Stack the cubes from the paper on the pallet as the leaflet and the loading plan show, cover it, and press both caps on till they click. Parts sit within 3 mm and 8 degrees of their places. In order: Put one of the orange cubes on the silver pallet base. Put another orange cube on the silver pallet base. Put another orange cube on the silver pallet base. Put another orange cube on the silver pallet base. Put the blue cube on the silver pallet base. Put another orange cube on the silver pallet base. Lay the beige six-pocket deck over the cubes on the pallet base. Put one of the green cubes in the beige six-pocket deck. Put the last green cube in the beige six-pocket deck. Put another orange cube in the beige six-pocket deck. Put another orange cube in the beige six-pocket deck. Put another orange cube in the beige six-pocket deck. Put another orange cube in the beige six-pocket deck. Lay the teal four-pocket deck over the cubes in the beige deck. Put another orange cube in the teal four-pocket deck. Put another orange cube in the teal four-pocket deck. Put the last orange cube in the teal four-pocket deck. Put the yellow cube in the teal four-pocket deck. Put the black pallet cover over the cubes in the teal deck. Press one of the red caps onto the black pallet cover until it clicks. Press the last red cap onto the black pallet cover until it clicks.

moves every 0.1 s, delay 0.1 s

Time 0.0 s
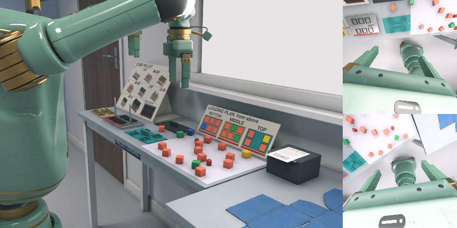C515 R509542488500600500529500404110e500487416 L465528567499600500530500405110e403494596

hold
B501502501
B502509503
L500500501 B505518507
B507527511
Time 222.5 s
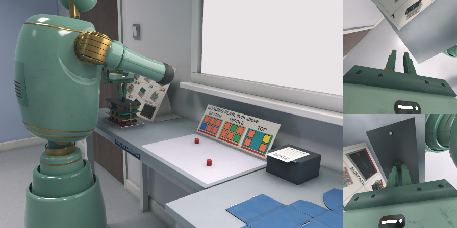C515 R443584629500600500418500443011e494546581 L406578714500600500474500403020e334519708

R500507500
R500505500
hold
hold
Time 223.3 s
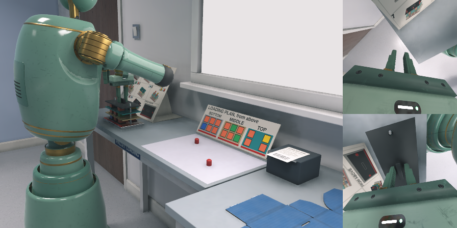C515 R443587629501600500418501443024e493548581 L406578714500600500474500403020e334519708

hold
R500494500
R501485499
R506480495500501500500
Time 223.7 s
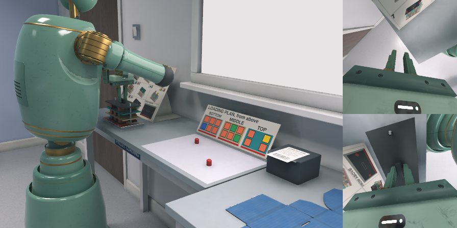C515 R443585629500600501418500443020e494546581 L406578714500600500474500403020e334519708

R514482488500503500500
R522487480500507500511e518489478
R527491475499513500500e520492469
R528494475499517500500e520492466
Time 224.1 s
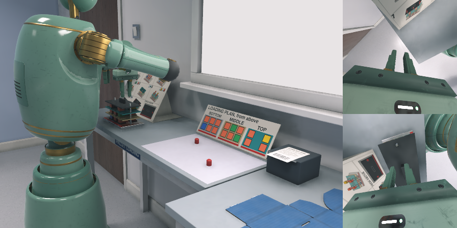C515 R451579622500600501412500452031e501540573 L406578714500600500474500403020e334519708

R526497477500519500500
R523499480500519500500
R522499481499519500500
R522499481499519500500
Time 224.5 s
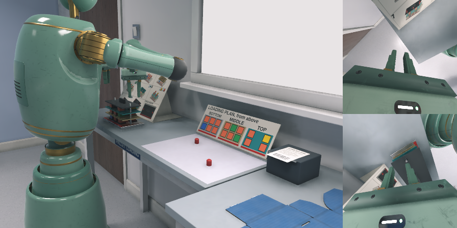C515 R462578613500600501402500478031e508537560 L406578714500600500474500403020e334519708

R522499480500519500500
R521499480500519500500
R522500481499519500500
R522500481499519500500
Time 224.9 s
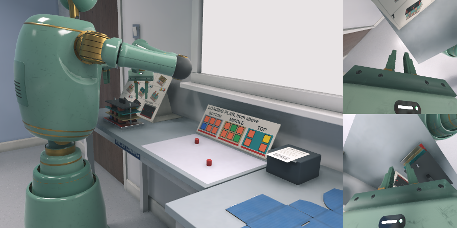C515 R471578605500600501400500506031e511535546 L406578714500600500474500403020e334519708

R522500481500519500500
R521500481500519500500
R521500481500519500500
R521499481499519500500e498499472
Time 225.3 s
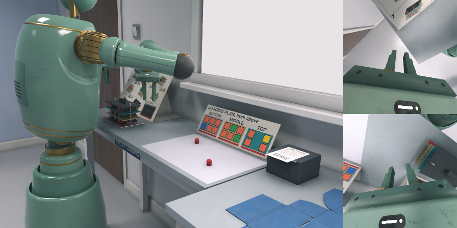C515 R480578597500600501406499533031e512533533 L406578714500600500474500403020e334519708

R522499481499519500500e497498471
R522500481500519499500
R522500481500519499500
R521500481500518500500
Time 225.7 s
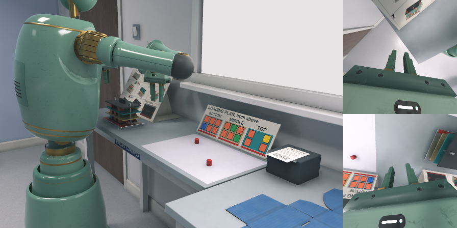C515 R490578589500600501419500558031e510531521 L406578714500600500474500403020e334519708

R522500481500519500500
R522501481500519500500
R521502481499519500500
R521502481499519500500
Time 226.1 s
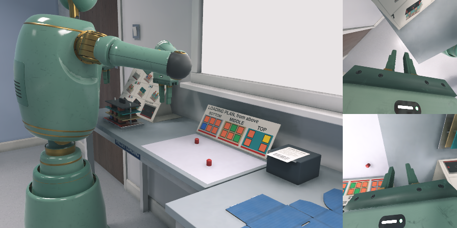C515 R498578582500600501435499576031e508530512 L406578714500600500474500403020e334519708

R521503481500519500500
R522505481500519500500
R521506481500519500500
R521507482500519499500
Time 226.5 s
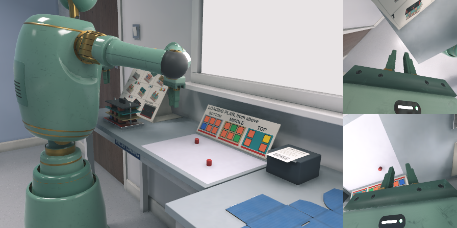C515 R507580574500600500458500591031e504528503 L406578714500600500474500403020e334519708

R520509483500519500500
R520511483500519500500
R519512483500519500500
R518515484500519500500
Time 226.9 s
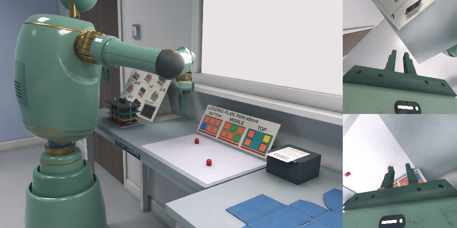C515 R517585566500600500489500599031e500528496 L406578714500600500474500403020e334519708

R518518485500519500500
R519523484499518500500
R521528482500516499500
R520529483500513499500
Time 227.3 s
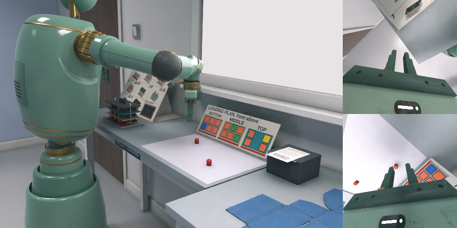C515 R525595559499600500515500599031e498529493 L406578714500600500474500403020e334519708

R515526486500507499500
R509518492
R504509496
hold
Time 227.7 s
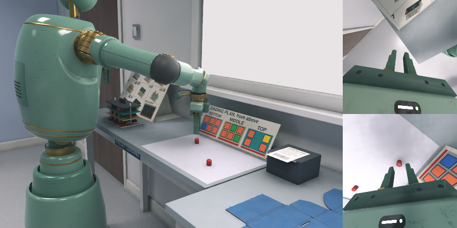C515 R529603555500600500521500598031e498531493 L406578714500600500474500403020e334519708

R499499500500500500500
hold
hold
R500500500
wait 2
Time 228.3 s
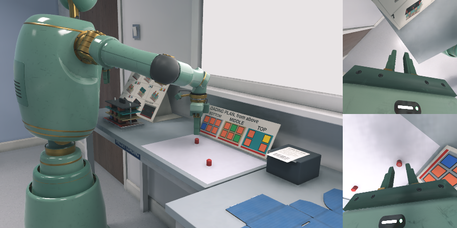C515 R529603555500600500521500598031e498531493 L406578714500600500474500403020e334519708

hold
R499508499
R498517498
R499520499
R500518499
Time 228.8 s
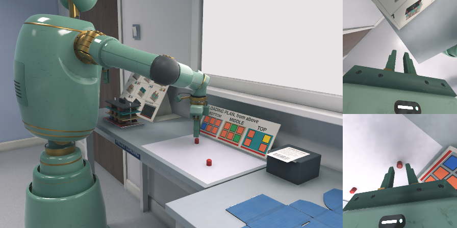C515 R529607555500600500521500598031e498533493 L406578714500600500474500403020e334519708

R500513500
R499510500
R499505500
hold
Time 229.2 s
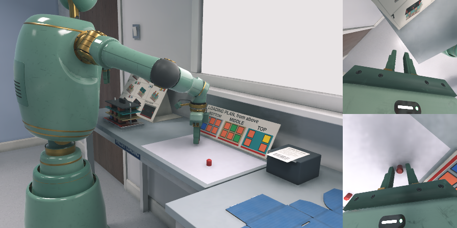C515 R529612555500600500521500598031e498535494 L406578714500600500474500403020e334519708

hold
R500499500500501500476
hold
hold
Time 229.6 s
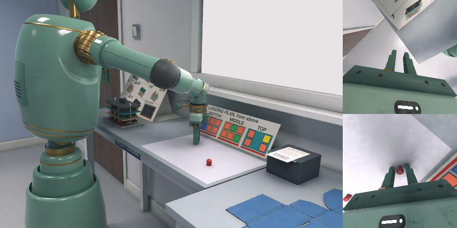C515 R529613555500600500521500598017e498535494 L406578714500600500474500403020e334519708

hold
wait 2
R499489500
R497478501
R493472505
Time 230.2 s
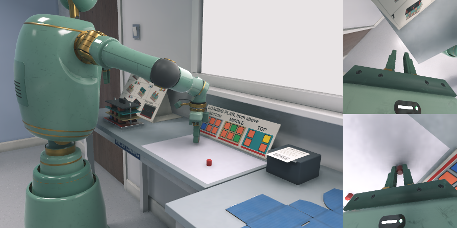C515 R529610555500600500521500598017e498534494 L406578714500600500474500403020e334519708

R487475509500499500500
R479477515
R472479520
R465481526
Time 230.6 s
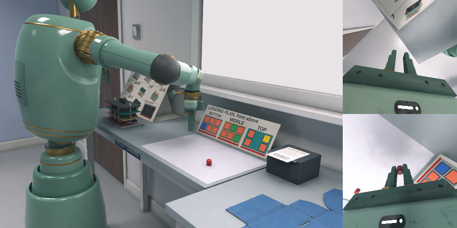C515 R521599561501600500521500598017e498531493 L406578714500600500474500403020e334519708

R461483530
R458486532499499501500
R457488532e516503528
R457489532500499501500
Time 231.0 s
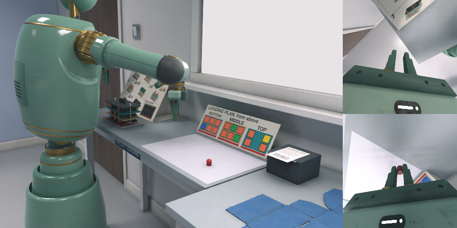C515 R504592574500600500520500598017e503533503 L406578714500600500474500403020e334519708

R457488532
R457488532500499500500
R457489532
R457489533500499500500
